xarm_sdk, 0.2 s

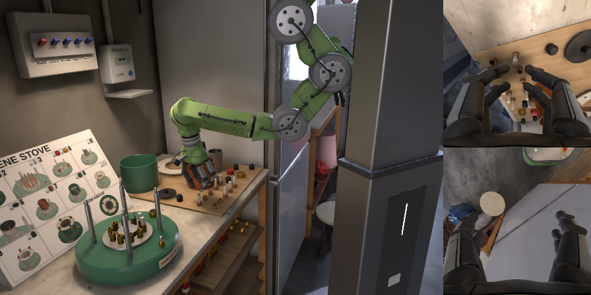R 465 -296 226, 0 0 -100, 0 100 0, 126, tips 18 -74 147, 18 74 147, -18 74 147, -18 -74 147. L 261 411 83, 6 -15 -99, 91 41 -1, 24, tips 18 20 147, 18 -20 146, -18 -20 146, -18 20 147. Base. Camera -660 726 542, 87 -37 -33, -41 -91 -4
right.set_servo_cartesian([465.4, -295.6, 226.0, -180.0, -0.1, -180.0])
right.set_gripper_position(850)
right.move_thumb(18.4, -73.8, 146.7)
right.move_index(18.4, 73.6, 146.7)
right.move_middle(-18.4, 73.6, 146.7)
right.move_ring(-18.4, -73.7, 146.7)
left.set_servo_cartesian([260.6, 411.2, 82.9, -179.6, 9.1, 114.1])
left.set_gripper_position(159)
left.move_thumb(18.3, 19.7, 146.9)
left.move_index(18.4, -19.9, 146.5)
left.move_middle(-18.4, -19.8, 146.2)
left.move_ring(-18.4, 19.6, 146.8)
base.move(0.0, 0.0, 0.0)

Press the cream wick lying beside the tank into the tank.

right.set_servo_cartesian([465.4, -295.5, 226.0, -179.9, -0.1, -180.0])
left.set_servo_cartesian([260.9, 408.1, 77.5, -179.7, 4.3, 120.2])
left.move_index(18.4, -20.1, 146.4)
left.move_middle(-18.4, -20.0, 146.2)
left.move_ring(-18.4, 19.1, 146.8)
base.move(0.0, 0.2, 0.0)
